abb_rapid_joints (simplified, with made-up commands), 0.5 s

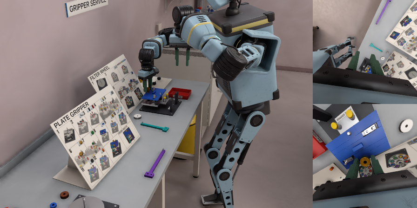R joints 88 30 -88 95 77 -86 -71, 471 -129 105, 0 0 -100, 69 72 0, 35. L joints 111 56 -65 119 -69 115 -35, 351 270 391, 0 1 -100, 97 -24 -1, 32. Torso joints 496. Base. Camera 616 1539 828, -10 -89 -44, -99 12 -1
T_ROB_R: MoveAbsJ [88.2,30.3,-88.0,95.0,77.0,-85.8,-71.2], v10, fine, tool0;
T_ROB_R: g_MoveTo 34.8;
T_ROB_L: MoveAbsJ [111.1,56.4,-64.9,119.3,-68.7,115.4,-35.3], v10, fine, tool0;
T_ROB_L: g_MoveTo 32.3;
Set_torso [495.6];
Set_base [0.0,0.0,0.0];

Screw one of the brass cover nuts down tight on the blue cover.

T_ROB_R: MoveAbsJ [90.9,30.2,-91.9,94.9,79.0,-83.3,-137.0], v40, fine, tool0;
T_ROB_L: MoveAbsJ [111.0,56.4,-65.0,119.3,-68.8,115.3,-35.4], v10, fine, tool0;
Set_base [-0.1,0.1,0.0];
